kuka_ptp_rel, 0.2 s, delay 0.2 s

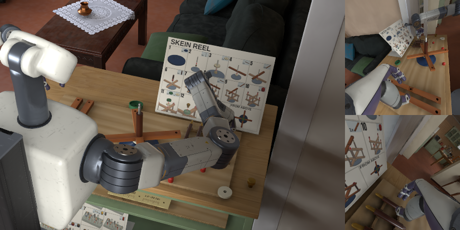R joints 69 32 -72 71 38 -107 112, 652 -317 795, -1 0 -100, 15 -99 0, 23, tips 15 28 125, 24 65 126, 6 66 126, -10 40 66, -21 40 59. L joints 99 78 -97 115 114 -55 -2, 457 251 931, -22 -27 -94, -78 62 0, 35, tips 15 -22 124, 24 -72 125, 6 -72 126, -10 -40 66, -21 -39 60. Torso joints 592. Base. Camera -631 -614 1928, 72 28 -64, 40 -92 6

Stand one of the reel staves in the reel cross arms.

R: PTP_REL {A1 -1.12, A2 -0.87, A3 -0.38, A4 -1.28, A5 -1.00, A6 1.09, A7 0.50}
R: GRIP(23.5)
L: PTP_REL {A1 0.03, A2 0.06, A3 0.01, A4 0.09, A5 -0.03, A6 0.00, A7 0.04}
L: GRIP(35.1)
